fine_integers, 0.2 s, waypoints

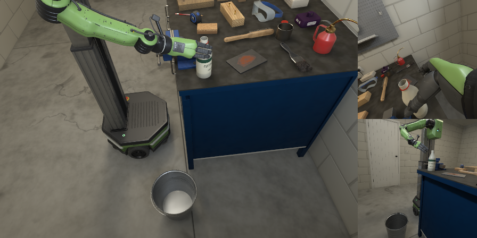R 439 -405 1087, 45 68 -58, 84 -55 2, 96, tips 15 -12 123, 21 106 124, 4 106 125, -13 107 122. Camera 346 -1205 1644, -1 62 -78, 99 -9 -8
43926,-40483,108670,-21653,-11891,-11313,9600,1496,-1195,12309,2110,10564,12424,396,10618,12530,-1254,10668,12163

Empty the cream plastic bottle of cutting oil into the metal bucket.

43293,-41377,107356,-21362,-10950,-12023,9600,1493,-1192,12310,2112,10562,12425,393,10616,12531,-1256,10666,12164
